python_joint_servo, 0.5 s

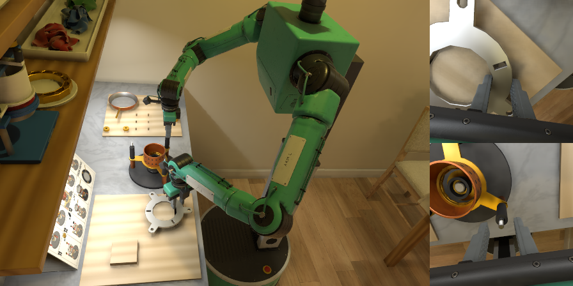R joints 48 28 -74 105 52 -93 71, 480 -72 162, 1 0 -100, 1 -100 0, 36. L joints 30 42 -68 102 44 -78 -4, 449 213 37, 0 0 -100, -87 -49 0, 28. Torso joints 902. Base. Camera 562 965 1015, -21 -73 -65, -98 15 14
right.servo_j([0.833, 0.482, -1.300, 1.841, 0.915, -1.627, 1.238])
right.gripper.move(0.036)
left.servo_j([0.526, 0.730, -1.184, 1.774, 0.769, -1.355, -0.076])
left.gripper.move(0.028)
torso.move(0.902)
base.move(0.000, 0.000, 0.000)

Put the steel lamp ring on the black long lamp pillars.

right.servo_j([0.888, 0.587, -1.300, 1.952, 0.995, -1.643, 0.973])
left.servo_j([0.527, 0.730, -1.184, 1.774, 0.771, -1.356, -0.076])
left.gripper.move(0.018)
